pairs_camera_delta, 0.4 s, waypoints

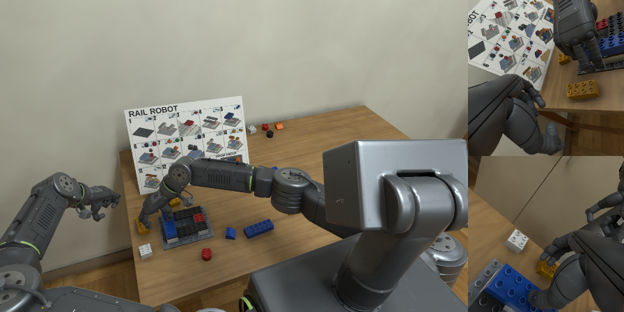R -230 200 879, -2 76 65, -94 20 -27, 44, tips 11 10 103, 20 66 105, 5 66 105, -8 34 55, -18 33 50. L -368 166 850, -4 76 64, -48 55 -68, 16, tips 14 -20 91, 14 -59 92, 5 -37 63, -8 -34 55, -18 -33 50. Base. Camera 789, 4 -76 -64

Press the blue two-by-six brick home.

R: position x=+5 y=-8 z=-4 rotation rx=-0.5 ry=-0.6 rz=+0.7 grip=-4 thumb thumb_x=+3 thumb_y=+4 thumb_z=+2 index index_x=+0 index_y=+0 index_z=+0 middle middle_x=+0 middle_y=+0 middle_z=+0 ring ring_x=+0 ring_y=+0 ring_z=-1 little little_x=+0 little_y=+0 little_z=+0 | L: position x=-2 y=+0 z=+3 rotation rx=-0.1 ry=+0.0 rz=-0.1 thumb thumb_x=+0 thumb_y=+0 thumb_z=+1 index index_x=+0 index_y=+1 index_z=+0 middle middle_x=+0 middle_y=+0 middle_z=+0 ring ring_x=+0 ring_y=+0 ring_z=+0 little little_x=+0 little_y=+0 little_z=+0 | base forward=+0 left=+0 turn_left=+0.0
